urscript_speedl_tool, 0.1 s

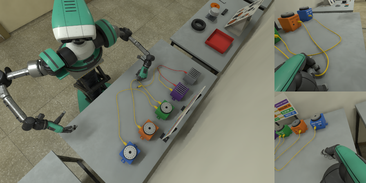R -351 1017 266, 47 57 68, 65 29 -70, 96, tips 15 -12 123, 21 106 124, 4 106 125, -13 107 122, -28 104 102. L 91 1192 701, -48 88 0, 0 0 100, 14, tips 15 -27 125, 15 -68 125, 7 -44 74, -10 -40 67, -21 -39 60. Base. Camera 1207, 8 90 43, 100 -9 0

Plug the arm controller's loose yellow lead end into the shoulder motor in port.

speedl(in_tool([0.000, 0.000, 0.000, 0.00, 0.00, 0.00]), a=5) # right
rq_move(0) # right
set_thumb([0.000, 0.000, 0.000]) # right
set_index([0.000, 0.000, 0.000]) # right
set_middle([0.000, 0.000, 0.000]) # right
set_ring([0.000, 0.000, 0.000]) # right
set_little([0.000, 0.000, 0.000]) # right
speedl(in_tool([0.042, -0.017, -0.083, 0.00, 0.00, 0.00]), a=5) # left
rq_move(213) # left
set_thumb([0.000, 0.000, 0.000]) # left
set_index([0.000, 0.000, 0.000]) # left
set_middle([0.000, 0.000, 0.000]) # left
set_ring([0.000, 0.000, 0.000]) # left
set_little([0.000, 0.000, 0.000]) # left
set_base([0.000, 0.000, 0.00])
